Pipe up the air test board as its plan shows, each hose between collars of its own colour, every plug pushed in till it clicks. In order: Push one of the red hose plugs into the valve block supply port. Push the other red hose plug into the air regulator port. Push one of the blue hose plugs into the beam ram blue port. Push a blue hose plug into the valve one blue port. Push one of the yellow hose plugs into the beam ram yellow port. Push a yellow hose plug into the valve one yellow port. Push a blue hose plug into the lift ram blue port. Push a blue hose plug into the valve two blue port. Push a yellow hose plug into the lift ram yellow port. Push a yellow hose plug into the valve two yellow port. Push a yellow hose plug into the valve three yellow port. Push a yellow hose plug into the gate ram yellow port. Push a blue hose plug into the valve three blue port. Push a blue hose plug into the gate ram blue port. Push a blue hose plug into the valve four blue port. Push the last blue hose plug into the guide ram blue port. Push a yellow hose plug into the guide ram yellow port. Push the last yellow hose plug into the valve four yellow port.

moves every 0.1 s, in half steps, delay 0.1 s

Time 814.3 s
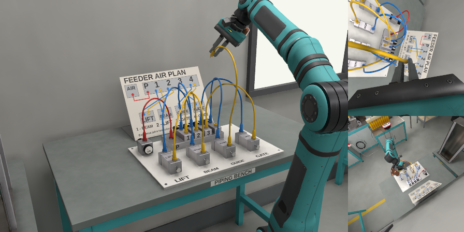C520 R539561583444580519432442545011

R531604559415540489500
R523626541414536487500
R517644526417534484500
R509660516427530483500
R504668505443524485500
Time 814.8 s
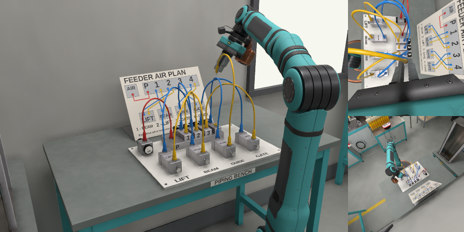C520 R543581591450586490444477580011

R499662498460518487500
R498646492476512491500
R498614492
R498582492495504497500
R501548496
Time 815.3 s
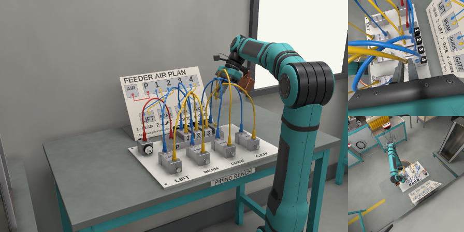C520 R543611592453585475452499588011

hold
hold
hold
hold
R499518498
R499540498
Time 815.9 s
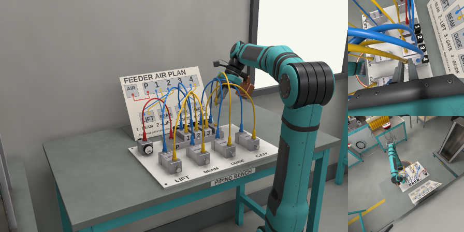C520 R543614591453585475452500588011

R499564498
R501576497
R501574497
R501564497
R501548497
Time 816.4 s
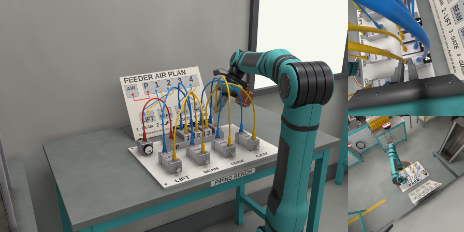C520 R543626591453585475452500588011

R501532497
R501524497
R499520498
R499522498501500497500
R499524496
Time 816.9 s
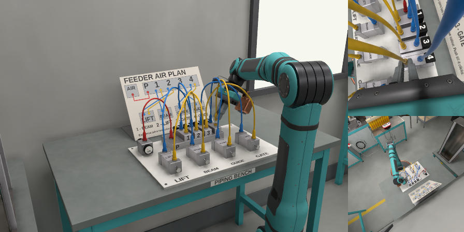C520 R543632591453585475452500588011

R499526496503500497500
R497530499503500497500
R497524499503500497500
R497522499
hold
